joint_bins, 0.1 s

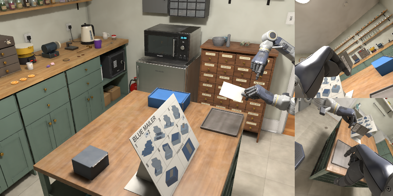R joints 47 56 -49 90 85 -103 -53, 460 -188 1121, 1 4 -100, 8 100 4, 51, tips 15 1 125, 15 92 125, 6 44 74, -10 41 66, -22 39 60. L joints -39 -17 3 115 89 42 -95, 473 108 1106, 86 9 -50, -50 -5 -87, 0, tips 12 -61 114, 22 -24 111, 6 -48 64, -10 -43 56, -22 -42 51. Torso joints 708. Base. Camera 237 1339 1685, 50 -74 -45, -84 -55 -2

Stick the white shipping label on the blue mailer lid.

128 128 128 128 128 128 128 136 128 128 128 128 128 128 128 128 128 128 128 128 128 128 128 128 128 128 128 128 128 128 0 128 128 128 128 128 128 128 128 128 128 128 128 128 128 128 128 129 110 128
